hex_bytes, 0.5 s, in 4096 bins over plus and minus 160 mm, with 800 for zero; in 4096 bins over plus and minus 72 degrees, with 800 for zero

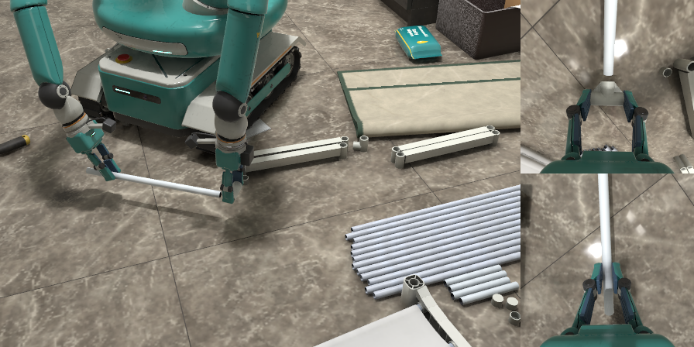R -416 902 1149, 40 91 -13, -32 0 -95, 15. L -107 886 1048, -5 100 2, 32 0 95, 51. Camera 984, -3 63 78, 100 5 0

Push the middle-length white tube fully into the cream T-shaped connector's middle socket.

800800800800800800FFF86480883A800800800911
